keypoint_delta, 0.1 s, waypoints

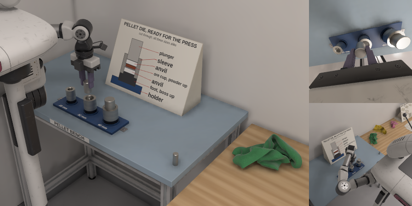R -260 859 1490, 0 100 2, 80 1 -60, 31. Base. Camera 992, 0 54 84, 100 0 0

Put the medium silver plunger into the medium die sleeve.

R507504485508500492492499504 B500500500
